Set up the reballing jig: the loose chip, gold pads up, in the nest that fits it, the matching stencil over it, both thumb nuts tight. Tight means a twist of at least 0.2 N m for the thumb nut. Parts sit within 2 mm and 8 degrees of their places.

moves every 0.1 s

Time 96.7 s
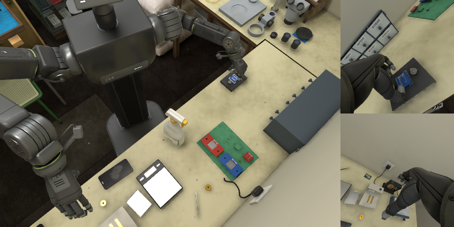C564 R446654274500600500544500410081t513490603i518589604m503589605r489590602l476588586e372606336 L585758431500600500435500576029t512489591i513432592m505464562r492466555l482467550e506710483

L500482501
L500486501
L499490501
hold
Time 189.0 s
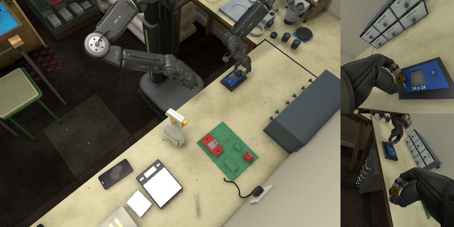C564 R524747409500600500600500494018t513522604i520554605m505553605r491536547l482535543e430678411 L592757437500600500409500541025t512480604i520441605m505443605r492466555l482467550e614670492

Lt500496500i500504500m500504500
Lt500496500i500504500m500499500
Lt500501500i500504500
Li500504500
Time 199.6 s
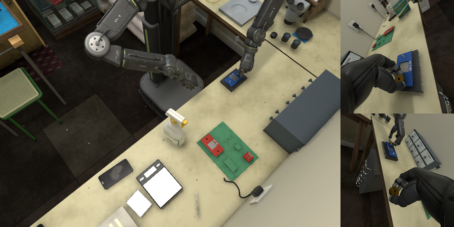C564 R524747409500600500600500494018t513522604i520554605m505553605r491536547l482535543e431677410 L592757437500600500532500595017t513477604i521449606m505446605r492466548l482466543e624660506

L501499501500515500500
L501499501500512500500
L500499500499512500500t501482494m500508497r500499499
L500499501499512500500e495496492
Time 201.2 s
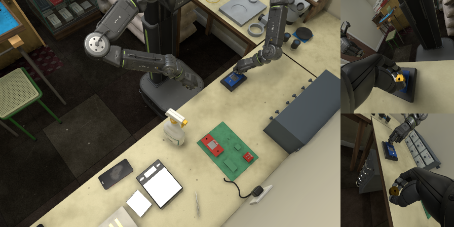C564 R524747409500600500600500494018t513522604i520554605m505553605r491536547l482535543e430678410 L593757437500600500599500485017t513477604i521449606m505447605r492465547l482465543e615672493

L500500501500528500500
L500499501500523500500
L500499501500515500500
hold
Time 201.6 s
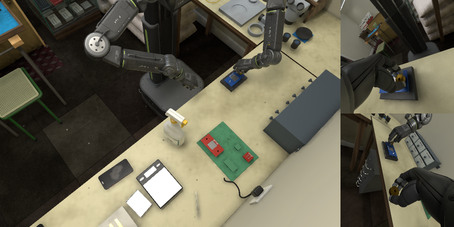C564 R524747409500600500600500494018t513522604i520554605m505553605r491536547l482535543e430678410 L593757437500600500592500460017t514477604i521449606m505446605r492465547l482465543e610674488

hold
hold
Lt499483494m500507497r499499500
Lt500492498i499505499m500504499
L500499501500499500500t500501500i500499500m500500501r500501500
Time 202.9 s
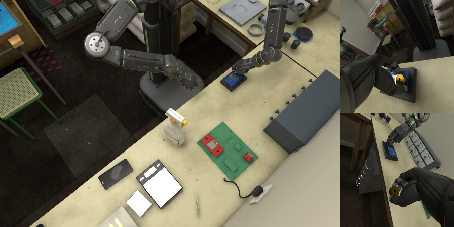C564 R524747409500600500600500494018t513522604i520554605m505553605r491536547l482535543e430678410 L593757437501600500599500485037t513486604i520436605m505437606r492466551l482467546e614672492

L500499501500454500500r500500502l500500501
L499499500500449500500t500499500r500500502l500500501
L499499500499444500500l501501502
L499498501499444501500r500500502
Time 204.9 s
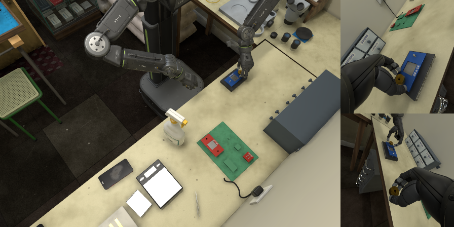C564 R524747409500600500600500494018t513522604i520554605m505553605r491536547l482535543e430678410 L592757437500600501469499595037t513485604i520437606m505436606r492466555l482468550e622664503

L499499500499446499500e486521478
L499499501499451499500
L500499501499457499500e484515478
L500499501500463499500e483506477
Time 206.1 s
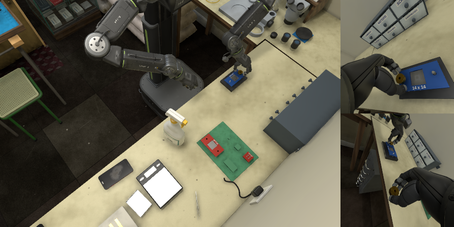C564 R524747409500600500600500494018t513522604i520554605m505553605r491536547l482535543e430678410 L592757437501600500409500541034t513484605i520438606m505438606r492466555l482468550e614670491

L501500502500502500500t500495500i500506500m500506500
L501500502500503500500t500496500i500506500m500506500
L501500502500504500500t500496500i500506500m500506500e501496501
L500500501500505500500t500496500i500506500m500506500
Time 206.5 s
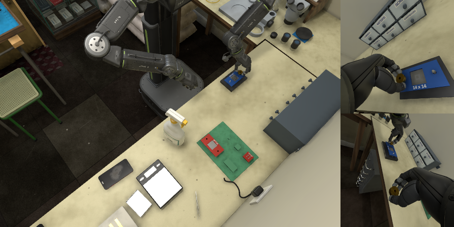C564 R524747409500600500600500494018t513522604i520554605m505553605r491536547l482535543e430678410 L593757437501600500410500543023t513479605i520444606m505444606r492466555l482468550e614669492

L500500501499506500500t500499500i500502499m500502499
L500500501499511500500t500493498i500505498m500504498r500500499l500499500
L500500502500517501500t501486496i499507497m500507496r500500497l500499498
L499500501500523501500t501484495i499509497l501500498
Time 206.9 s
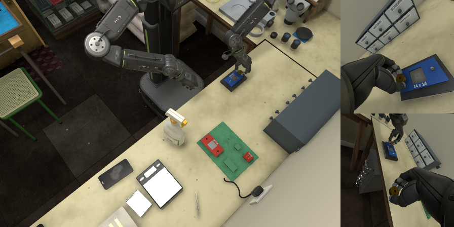C564 R524747409500600500600500494018t513522604i520554605m505553605r491536547l482535543e430678410 L593757437500600500416500555019t513478604i520446605m505446605r492466555l482467549e615668493

L499499501500528500500t501487497i499507498m500506498l501500498e513500518
L499499501500532500500r500500498l501500498e518509528
L499499501500535500500r500500498l500500498e520515535
L501499501500538501500t501487496m500507497r500500498l500500498e518511534
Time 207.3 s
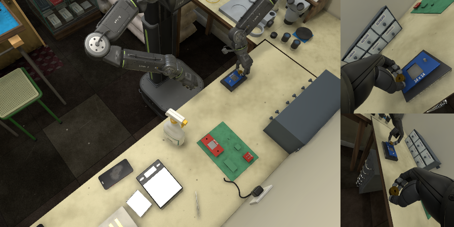C564 R524747409500600500600500494018t513522604i520554605m505553605r491536547l482535543e430678410 L593757437500600501441499581019t513477604i520447605m505446605r492466552l483467547e621669501

L501500501499541501500t501486496i498507498m500508497r500500498l500500498e515505531
L501499501499543500500t501485496i498508498r500500498
L500499502499545500500t501483495m499508497r500500498l500499498e508489516
L500499502500547500500r500499498
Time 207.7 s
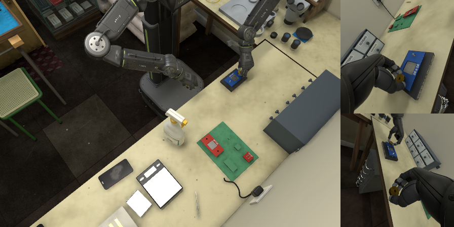C564 R524747409500600500600500494018t513522604i520554605m505553605r491536547l482535543e430678410 L593757437501600501489499599018t513477604i520447605m505447605r492467549l482467545e625669510

L499499502500546501500i499509497
L500499501500536501500l500499499
L500499501499524501500
L500498501499516500500
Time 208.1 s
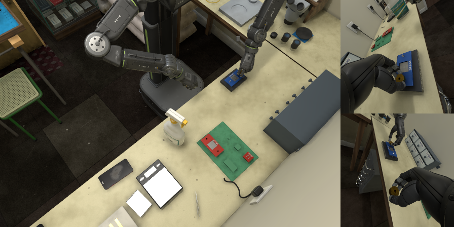C564 R524747409500600500600500494018t513522604i520554605m505553605r491536547l482535543e430677410 L593757437500600500534500594018t513477604i520447605m504447605r492466548l482465543e623659504

L500498501499513500500r500499499
L500498500500512500500
L500498501500512500500e494494491
L500499501501512500500
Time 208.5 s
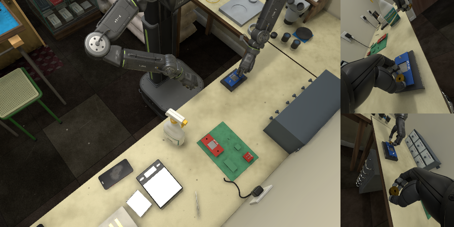C564 R524747409500600500600500494018t513522604i520554605m505553605r491536547l482535543e430678410 L593757437500600499548501588018t514478604i520448605m504447605r492465547l482465543e620655500

L500499502501517500500t499482494r499499499e500504500
L500499502501528499500
L500499502500538500500e501518499
L499499501500544500500e501527498
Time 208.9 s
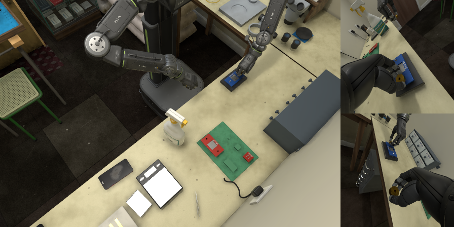C564 R524747409500600500600500494018t513522604i520554605m505553605r491536547l482535543e430678410 L593757437500600500572500569018t513478604i520448605m504447605r491464547l482465543e620658500

Re502502500 L499499501500546500500e500534499
L500500502500545499500e496535496
L501500502500543500500
L501500502500540500500
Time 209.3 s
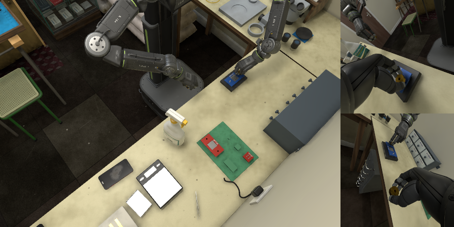C564 R524747409500600500600500494018t513522604i520554605m505553605r491536547l482535543e430678410 L593757437500600500598500522017t512477604i520448605m504447605r491464547l482465543e619669498

L500499501500538500500
L500499501500535500500
L500499501500531500500
L500499501500527500500
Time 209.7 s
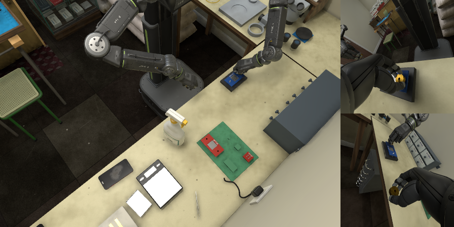C564 R524747409500600500600500494018t513522604i520554605m505553605r491536547l482535543e430678410 L593757437500600500599500483017t512477604i520448605m504447605r491464547l482465543e613673491

L500499501500522500500
L500499501500514500500
hold
hold
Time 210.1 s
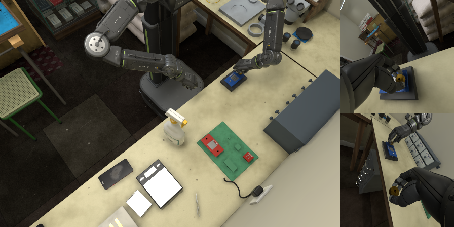C564 R524747409500600500600500494018t513522604i520554605m505553605r491536547l482535543e430678410 L593757437500600500591500460017t512477604i520448605m504446605r491464547l482465543e609675487

hold
L500498501t501485496i499507498
L500498501500499500500t500493498i499503499m500504499
L500498501500498500500t500501500i500499500m500499500
L500498501500497500500
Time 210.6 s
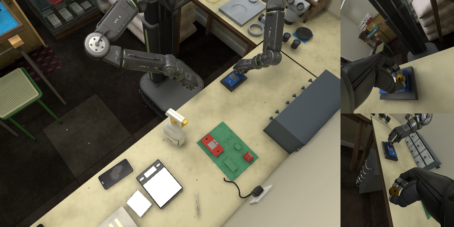C564 R524747409500600500600500494018t513522604i520554605m505553605r491536547l482535543e430678410 L593757437500600501592500460019t512478604i520447605m504446606r491464547l482465543e609674487

L500499501500497500500t500502500i500499500m500498500
L500500501499495500500t500502500i500498500m500498500
L500500501499487500500t500504500i500496500m500496500
L500500501500477500500t500507500i500490499m500493499r500501503l500500502
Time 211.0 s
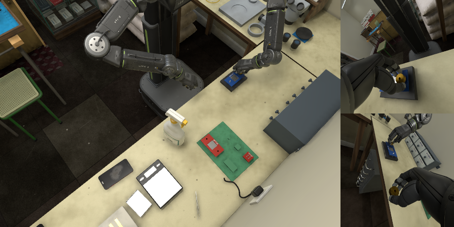C564 R524747409500600500600500494018t513522604i520554605m505553605r491536547l482535543e430678410 L593757437500600500594500467024t512480604i520444605m505443606r491464547l482465543e611674489

L500500502500467500500t500505501i500492500l500501503
L500499502500461500500t500503500m501496500r500502506l501502505
L500499502499454500500r500500504l500501503
L499499502499449500500r500500503l500500503
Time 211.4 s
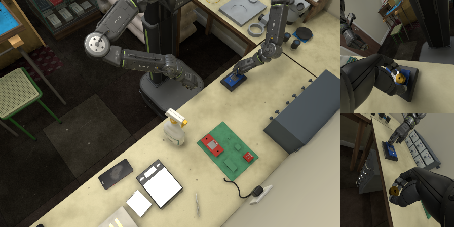C564 R524747409500600500600500494018t513522604i520554605m505553605r491536547l482535543e430678410 L593757437501600501599499510036t512485604i520436605m505437605r491466552l482467547e618671497

L499499502499444500500r500500502l500500501
L500499501499444501500l500500501
L500498501499455501500r500500502l500500501
Rt500513497m501496499 L500499501499469501500
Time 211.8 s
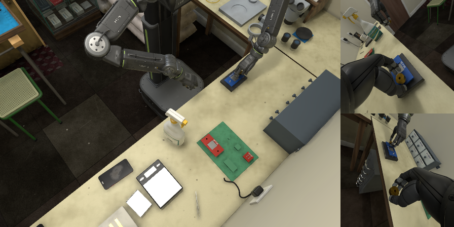C564 R524747409500600500600500494018t513522604i520554605m505553605r491536547l482535543e430678410 L593757437501600501577499563036t512485604i520436605m506437606r491466554l482467548e623663504

L500499501499480500500r500500501
L499499501500485500500l501500501
L499499501500486500500l501501501
L500499502500486500500
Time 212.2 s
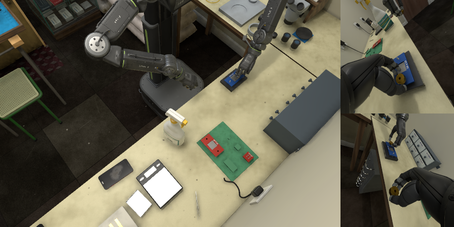C564 R524747409500600500600500494018t512523604i520554605m506553605r491536547l482535543e430678410 L593757437500600500557500582036t512485604i520436605m506437606r491466555l482467550e622658502

L500500502500485500500
Rt502512497i498494498 L499499500499485500500
L499499500499480500500e498495497
L500499500499466500500e502503503
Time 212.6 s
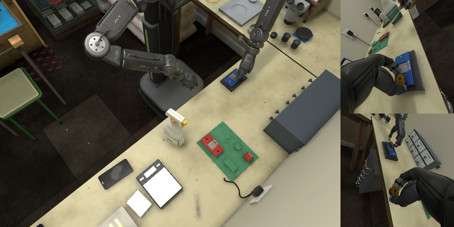C564 R524747409500600500600500494018t512523604i520554605m506553605r491536547l482535543e430678410 L593757436500600499540501592036t512485604i520436605m506437606r491466555l482468550e620655500

L501501502501450500500e508517511
L502502505502441500500
L501501506502439500500
L500500504501442499500e495526491
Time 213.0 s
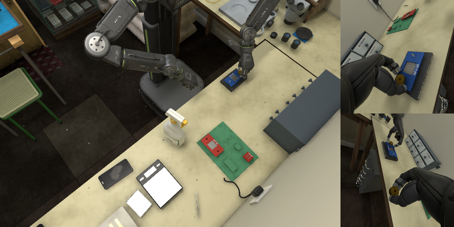C564 R524747409500600500600500494018t513523604i519554605m506553605r491536547l482535543e430678410 L593757437500600500477500597036t512485604i520436605m506437606r491466555l482468550e622661502

L500500502500445499500e489524483
L499499501499449499500
L499499501499453499500e485518479
L499499501499460499500
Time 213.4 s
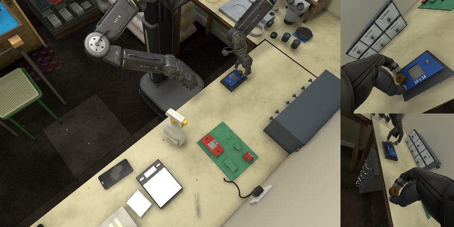C564 R524747409500600500600500494018t513523604i519554605m506553605r491536547l482535543e430678410 L593757437500600501424499565036t512485604i520436605m506437606r491466555l482468550e618669497

L499499501499468499500e485507481
L500499500499480500500
hold
Rt502513497m499495498 L500500501500497500500
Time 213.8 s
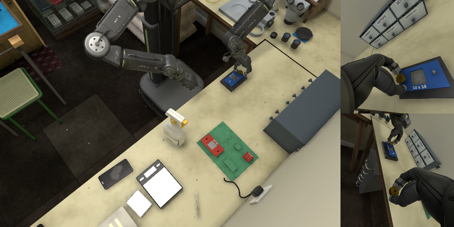C564 R524747409500600500600500494018t513523604i519554605m506553605r491536547l482535543e430678410 L593757437500600500409500541036t512485604i520436605m506437606r491466555l482468550e614671492

L500499501
hold
Lt500496500i500504500m500505500
L500499500500501500500t500495500i500505500m500506500e498495496
